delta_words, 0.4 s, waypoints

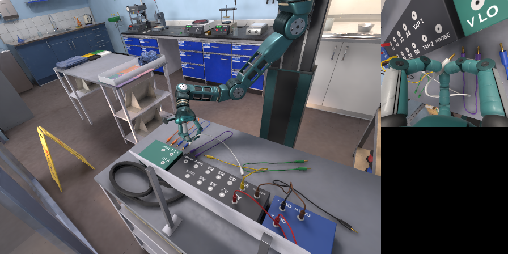R -67 576 651, 15 84 -52, 14 50 85, 8, tips 0 -14 136, 8 5 134, -11 7 137. Base. Camera 1503, -7 60 79, 99 12 0

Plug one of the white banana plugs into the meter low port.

R left 49 up 1 near 9 tipnear 1 cw 18 tipright 14 close 3t500502499i499500500m503499499 B500500500
